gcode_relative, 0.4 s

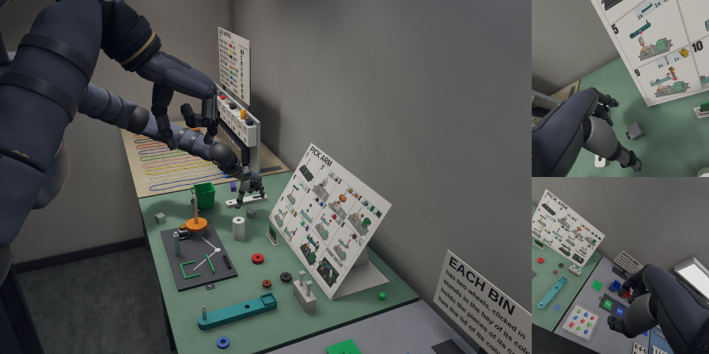R 421 -301 557, 0 0 -100, 98 19 0, 23, tips 14 21 124, 15 74 125, 6 43 74, -10 40 66, -21 39 59. L 604 309 70, 0 -1 -100, -86 -51 1, 66, tips 15 9 124, 15 -102 125, 7 -43 74, -10 -40 66, -21 -39 60. Base. Camera 426 -872 788, 17 87 -47, 98 -18 1

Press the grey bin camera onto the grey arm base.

T1 G91 G1 X0.0 Y0.0 Z0.0 A0.0 B0.0 C0.0 S23.2
T2 G91 G1 X2.6 Y0.4 Z-7.6 A0.4 B0.1 C0.9 S66.8
